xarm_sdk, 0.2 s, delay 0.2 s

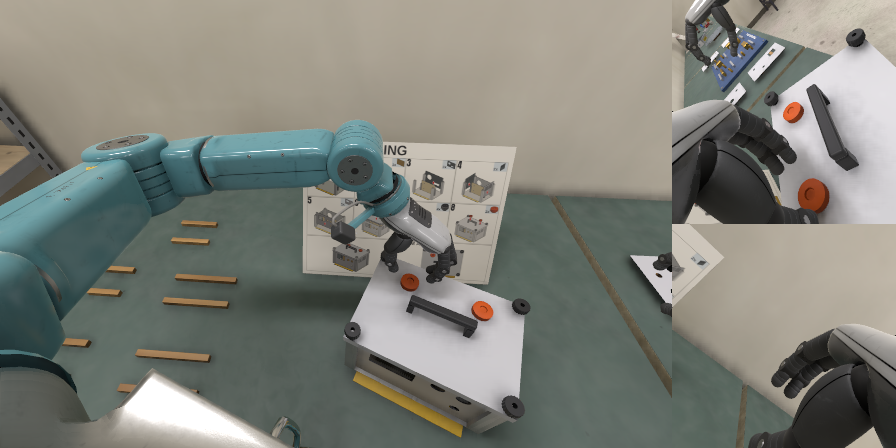R 514 -321 1065, 50 9 -86, 85 15 50, 45, tips 15 17 124, 24 77 125, 6 77 125. L 420 26 1034, 0 0 -100, -21 98 0, 44, tips 15 -17 124, 24 -77 126, 6 -76 125. Base. Head 23 47. Camera 117 31 1441, 62 27 -73, 40 -92 0
right.set_servo_cartesian([514.3, -320.7, 1065.2, 149.7, 0.0, 99.9])
right.set_gripper_position(402)
right.move_thumb(15.0, 16.6, 124.4)
right.move_index(24.2, 76.8, 125.1)
right.move_middle(6.3, 77.2, 125.4)
left.set_servo_cartesian([419.8, 26.4, 1034.4, -179.8, 0.2, -167.9])
left.set_gripper_position(391)
left.move_thumb(14.6, -17.1, 124.3)
left.move_index(23.8, -76.5, 125.5)
left.move_middle(6.4, -76.2, 124.9)
base.move(0.0, 0.0, 0.0)
head.move(23.4, 47.2)

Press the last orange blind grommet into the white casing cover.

right.set_servo_cartesian([514.2, -320.6, 1065.1, 149.7, 0.0, 99.9])
right.move_thumb(15.2, 16.4, 124.4)
right.move_middle(6.3, 77.5, 125.4)
left.set_servo_cartesian([397.8, 81.5, 1089.9, -171.4, -0.1, -167.8])
left.set_gripper_position(409)
left.move_thumb(14.7, -15.8, 124.3)
left.move_index(23.8, -77.3, 125.5)
left.move_middle(6.3, -76.9, 124.9)
base.move(-0.1, -0.2, 0.0)
